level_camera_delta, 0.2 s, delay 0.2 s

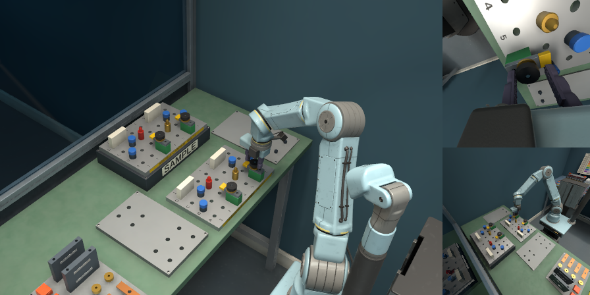R 168 1122 1210, 0 100 1, -72 0 70, 44. Base. Camera 2070, 2 66 75, 100 -4 0

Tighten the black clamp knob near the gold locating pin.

R500500500500501500483
